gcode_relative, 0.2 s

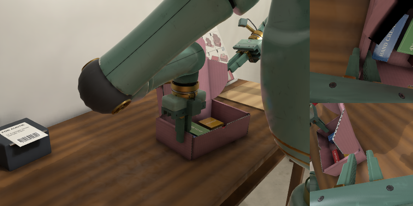R 470 -94 161, 0 83 -56, 98 -11 -17, 21. L 311 192 56, 1 0 -100, 17 -99 0, 9. Base. Camera -317 619 463, 81 -44 -38, -48 -88 0

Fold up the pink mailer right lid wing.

T1 G91 G1 X1.3 Y4.4 Z-2.4 A2.1 B-0.2 C6.7 S20.5
T2 G91 G1 X0.0 Y0.0 Z0.0 A0.0 B0.0 C0.0 S0.0
